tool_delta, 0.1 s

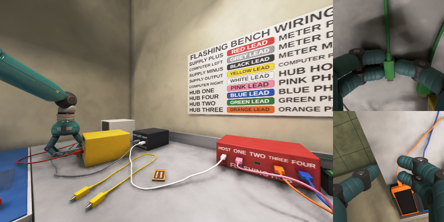R 488 -29 -80, 0 100 0, -58 0 82, 23, tips 0 -20 146, 12 19 147, -12 19 147. L -425 188 471, 0 100 0, 87 0 50, 10, tips 0 15 130, 12 -12 131, -12 -11 131. Base. Head 36 0. Camera 188, 0 0 100, 100 0 0

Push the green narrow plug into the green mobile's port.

R500500500500500500501t500500500i500500500m500500500 L500500501500500500490t500495496i500503497m500502497 B500500500 E500500
